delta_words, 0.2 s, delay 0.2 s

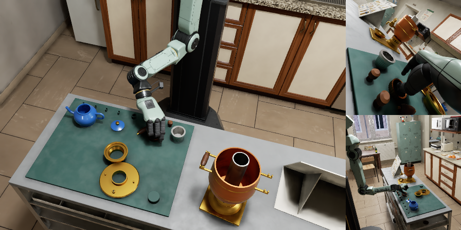R -19 1055 754, 7 90 -43, 42 -42 -80, 14, tips 19 33 148, 20 81 150, 8 52 89, -13 49 80. Base. Camera 1093, 3 77 64, 100 -4 0

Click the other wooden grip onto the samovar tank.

R right 2 down 1 near 4 open 2t500498500i500500500m500500500r500500500 B500500500
